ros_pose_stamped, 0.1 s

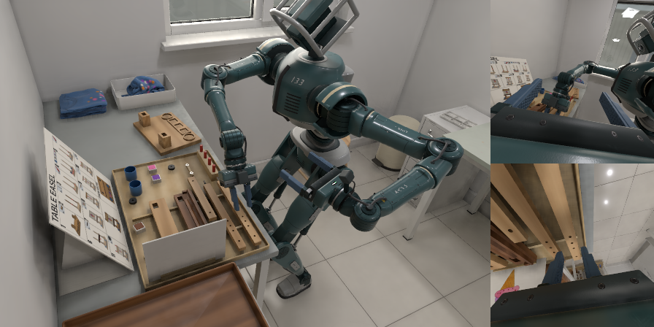R 397 261 84, 0 50 -87, -100 0 0, 33. L 301 380 303, 34 -93 14, -94 -34 0, 110. Base. Camera 779 981 876, -37 -70 -61, -90 42 6
right_pose: {position: {x: 0.3968, y: 0.2609, z: 0.0838}, orientation: {x: -0.684, y: 0.682, z: 0.183, w: 0.181}}
right_gripper: {position: 0.0330}
left_pose: {position: {x: 0.3014, y: 0.3803, z: 0.3025}, orientation: {x: 0.538, y: -0.378, z: 0.617, w: 0.433}}
left_gripper: {position: 0.1100}
base: {forward: 0.0000, left: 0.0000, turn_left: 0.000}

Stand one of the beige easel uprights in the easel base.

right_pose: {position: {x: 0.3971, y: 0.2599, z: 0.0673}, orientation: {x: -0.684, y: 0.683, z: 0.183, w: 0.181}}
left_pose: {position: {x: 0.3015, y: 0.3803, z: 0.3025}, orientation: {x: 0.538, y: -0.378, z: 0.617, w: 0.433}}
